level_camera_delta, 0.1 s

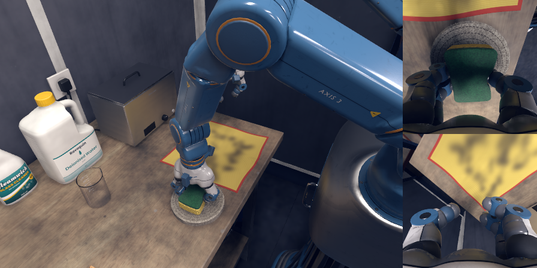R 61 480 800, 0 100 0, -98 0 -21, 33, tips 0 -27 114, 15 28 116, -15 28 116. L -46 591 478, 0 100 0, 86 0 -51, 45, tips 0 34 116, 15 -34 118, -15 -34 118. Camera 647, -3 63 77, 100 5 0

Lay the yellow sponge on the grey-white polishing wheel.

R500503498499504501499t500499501i500500501m500500501 L500502499500500500485t500496499i500503499m500503499
